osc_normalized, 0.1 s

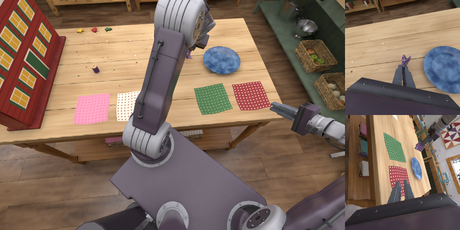R 531 -82 92, 26 83 -50, 35 40 84, 12. L 556 398 120, 35 39 -85, 44 -87 -22, 6. Camera -9 40 698, 34 28 -90, 64 -77 0

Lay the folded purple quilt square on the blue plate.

[0.000, 0.000, 0.000, 0.000, 0.000, 0.000, 0.78, 0.035, -0.001, 0.000, 0.050, -0.001, -0.069, 0.89]
